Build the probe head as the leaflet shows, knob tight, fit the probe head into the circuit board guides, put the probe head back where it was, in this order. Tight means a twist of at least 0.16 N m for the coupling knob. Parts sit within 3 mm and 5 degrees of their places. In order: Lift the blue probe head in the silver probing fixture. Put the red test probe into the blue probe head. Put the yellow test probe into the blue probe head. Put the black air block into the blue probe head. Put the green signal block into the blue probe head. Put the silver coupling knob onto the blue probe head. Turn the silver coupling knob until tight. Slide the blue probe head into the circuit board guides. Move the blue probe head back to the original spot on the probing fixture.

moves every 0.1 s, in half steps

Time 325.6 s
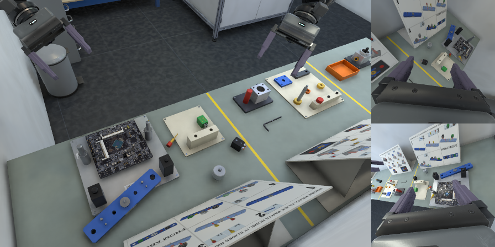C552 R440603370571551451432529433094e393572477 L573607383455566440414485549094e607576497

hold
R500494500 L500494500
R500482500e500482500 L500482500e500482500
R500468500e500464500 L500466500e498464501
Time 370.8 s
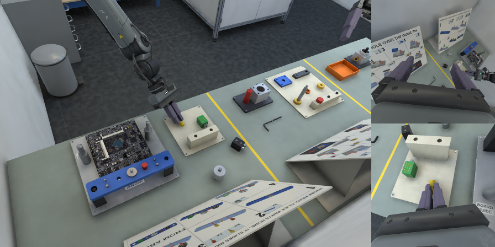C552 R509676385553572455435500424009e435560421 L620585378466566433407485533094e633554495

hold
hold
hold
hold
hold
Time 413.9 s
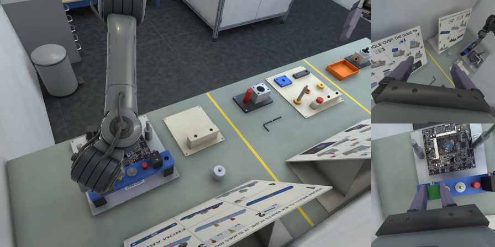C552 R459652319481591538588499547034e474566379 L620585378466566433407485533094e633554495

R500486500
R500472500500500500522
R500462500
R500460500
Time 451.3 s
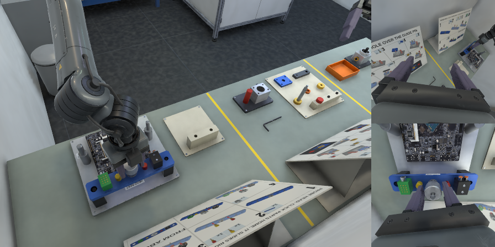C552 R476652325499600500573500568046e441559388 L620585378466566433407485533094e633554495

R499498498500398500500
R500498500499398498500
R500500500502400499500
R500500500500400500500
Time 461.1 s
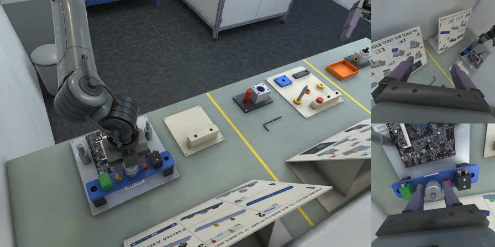C552 R476653325499600500587500549047e443560390 L620585378466566433407485533094e633554495

R502498499500414500500
R499498498500414500500
R500500500500416500500
R500500500500416500500
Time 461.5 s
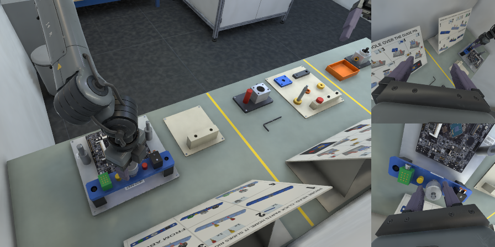C552 R476653325499600500539501592047e437554383 L620585378466566433407485533094e633554495

R500500500500414500500
R500500500500414500500
R502500499502414499500
R502500499502414499500
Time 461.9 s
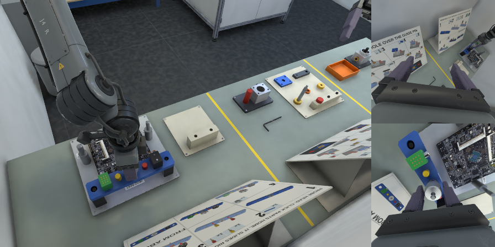C552 R476653325499600500473500596047e434548376 L620585378466566433407485533094e633554495

R500498500499416498500
R500498500499414498500
R500500500500414500500
R499500498494420505500
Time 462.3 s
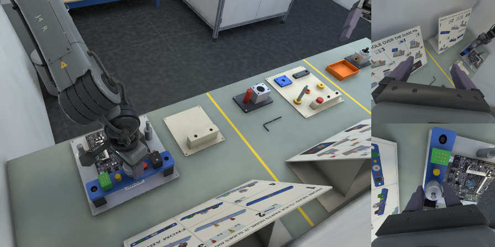C552 R476652325500600499420500560047e432543370 L620585378466566433407485533094e633554495

R499500498481432512500
R500502496469438514500
R502502495457440513500
R502500495450444508500
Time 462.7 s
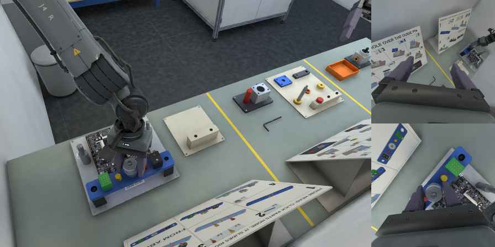C552 R476653324496596472401500515047e427537370 L620585378466566433407485533094e633554495

R503498496452448502500
R503498496452450498500e478492523
R504498495449446493500e483514541
R504496498449444488500
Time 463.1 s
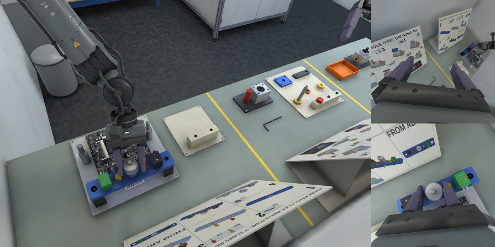C552 R477653323517579441403501474047e421535375 L620585378466566433407485533094e633554495

R503494496455452487500
R504494495464464487500
R504498500482482491500
R501500502494494497500
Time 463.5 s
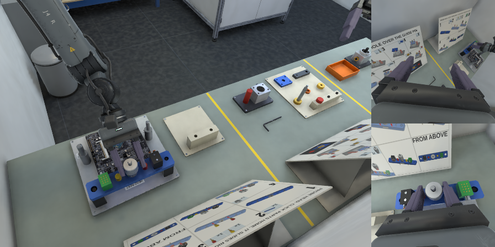C552 R478652323536564432412500453047e422539380 L620585378466566433407485533094e633554495

hold
hold
R500500500500502500460
R499500498500502500460
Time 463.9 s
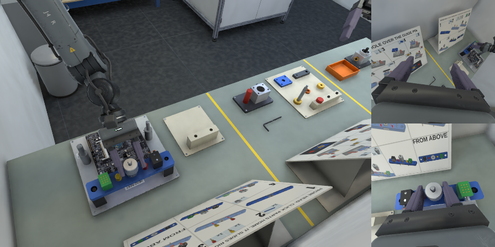C552 R478652323536564432412500453047e422539380 L620585378466566433407485533094e633554495

R500500500500500500460
hold
R503500501502500499462
hold
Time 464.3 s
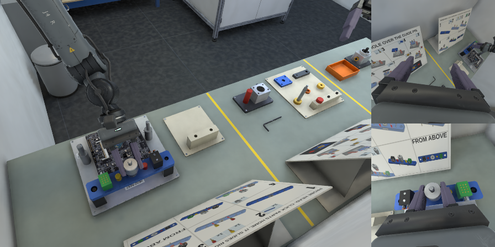C552 R477652322536564432412500453037e422539380 L620585378466566433407485533094e633554495

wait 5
R503498501500500500500
R501494502
R501484502
R499474503
R494466514
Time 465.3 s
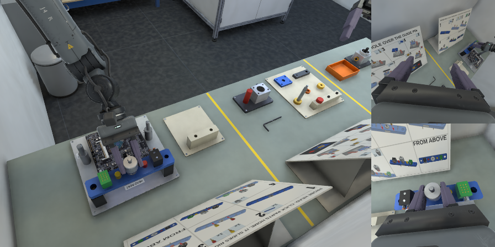C552 R477649323535564432412500453037e421537379 L620585378466566433407485533094e633554495

R484462531
R472462546
R465472559
R464484566
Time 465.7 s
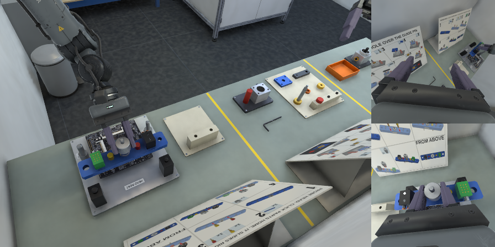C552 R471642335536564432412500453037e415530380 L620585378466566433407485533094e633554495

R464490566
R464494566
R465498563
R471500553
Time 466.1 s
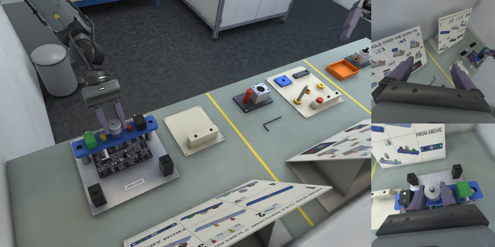C552 R463642349536564432412500453037e412529385 L620585378466566433407485533094e633554495

R477502539
R490502519
R497504506
R499502498
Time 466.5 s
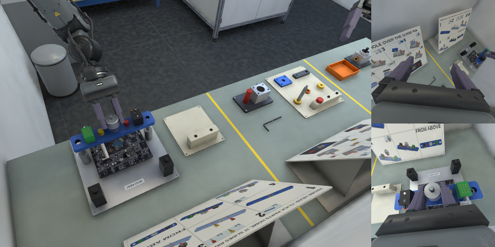C552 R461643353536564432412500453037e412530387 L620585378466566433407485533094e633554495

hold
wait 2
R498498501499498498500
hold
R498502501
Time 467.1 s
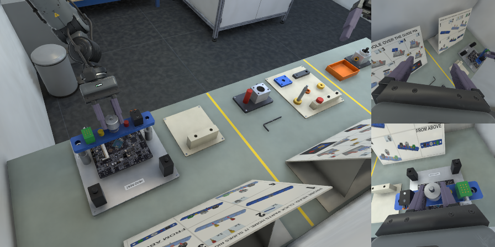C552 R461643353537564432412500452037e412530388 L620585378466566433407485533094e633554495

R497506499
R498508501
R500506500
R500508500
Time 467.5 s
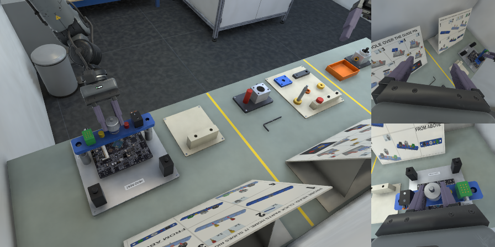C552 R461645353537564432412501453037e412532389 L620585378466566433407485533094e633554495

R498510501
R498508501500500500500
R498506501
R498506501
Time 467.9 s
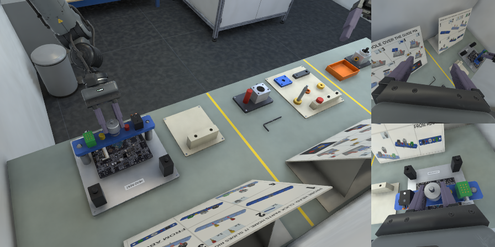C552 R461648353536564432412500453037e413534390 L620585378466566433407485533094e633554495

R498508501
R499508503
R499508503
R498508501
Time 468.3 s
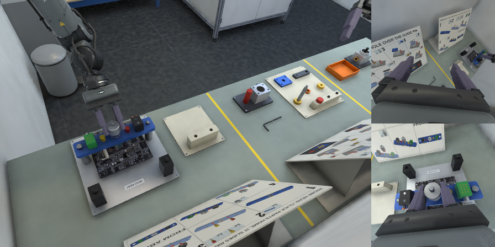C552 R461651353536564432412500453037e414536391 L620585378466566433407485533094e633554495

R498508501
R498506501
R498506501
R498504501
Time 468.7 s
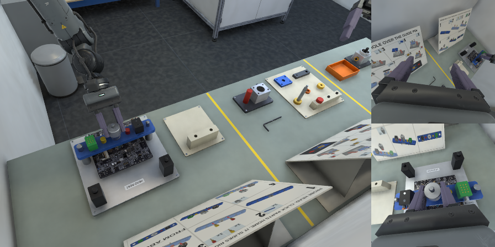C552 R461653353536564432412500453037e415538392 L620585378466566433407485533094e633554495

R498504501
R498504501
R498504501
R499506503
